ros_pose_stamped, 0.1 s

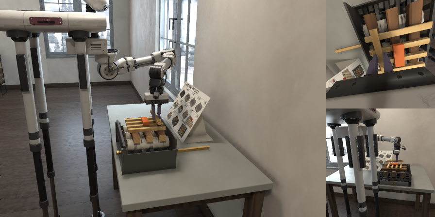R 449 -322 971, 0 0 -100, -100 0 0, 15. Base. Camera 169 -1500 1424, 24 92 -32, 97 -25 2
pose: {position: {x: 0.4491, y: -0.3221, z: 0.9712}, orientation: {x: -0.706, y: 0.709, z: 0.000, w: 0.001}}
gripper: {position: 0.0148}
base: {forward: 0.0000, left: 0.0000, turn_left: 0.000}

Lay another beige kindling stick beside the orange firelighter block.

pose: {position: {x: 0.4485, y: -0.3221, z: 0.9690}, orientation: {x: -0.705, y: 0.709, z: 0.001, w: 0.000}}
gripper: {position: 0.0069}
base: {forward: 0.0001, left: 0.0000, turn_left: 0.000}
